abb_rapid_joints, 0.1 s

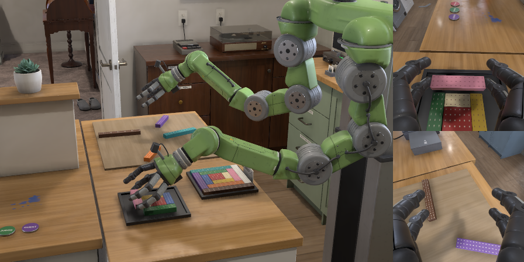R joints 50 -14 71 64 50 -84 87, 533 -574 1035, 77 -28 -57, -34 -94 0, 104, tips 18 -60 147, 18 60 147, -18 60 146, -18 -60 147. L joints -18 -14 60 63 -2 -63 128, 680 75 960, 85 0 -53, 0 -100 0, 86, tips 18 51 147, 18 -51 147, -18 -52 146, -18 51 146. Torso joints 695. Base. Camera 855 1367 1641, -25 -90 -36, -96 27 0
T_ROB_R: MoveAbsJ [49.9,-14.5,71.4,63.6,50.2,-84.4,87.3], vmax, fine, tool0;
T_ROB_R: g_MoveTo 103.8;
T_ROB_R: Set_thumb [18.4,-59.8,146.9];
T_ROB_R: Set_index [18.4,60.0,146.7];
T_ROB_R: Set_middle [-18.4,60.3,146.5];
T_ROB_R: Set_ring [-18.4,-59.8,146.9];
T_ROB_L: MoveAbsJ [-17.6,-14.3,60.3,63.2,-1.6,-63.3,128.1], vmax, fine, tool0;
T_ROB_L: g_MoveTo 86.2;
T_ROB_L: Set_thumb [18.4,51.3,147.0];
T_ROB_L: Set_index [18.4,-50.9,146.8];
T_ROB_L: Set_middle [-18.4,-51.7,146.4];
T_ROB_L: Set_ring [-18.4,51.4,146.5];
Set_torso [695.1];
Set_base [0.0,0.0,0.0];

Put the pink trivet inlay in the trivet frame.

T_ROB_R: g_MoveTo 104.1;
T_ROB_R: Set_thumb [18.4,-59.9,146.9];
T_ROB_R: Set_middle [-18.4,60.4,147.0];
T_ROB_R: Set_ring [-18.4,-59.4,146.9];
T_ROB_L: MoveAbsJ [-17.5,-14.1,59.7,62.9,-1.9,-62.4,128.0], vmax, fine, tool0;
T_ROB_L: g_MoveTo 86.4;
T_ROB_L: Set_thumb [18.4,51.4,146.9];
T_ROB_L: Set_index [18.4,-51.2,146.8];
T_ROB_L: Set_middle [-18.4,-41.6,146.5];
T_ROB_L: Set_ring [-18.4,41.6,146.5];
Set_base [-0.1,-0.2,0.0];
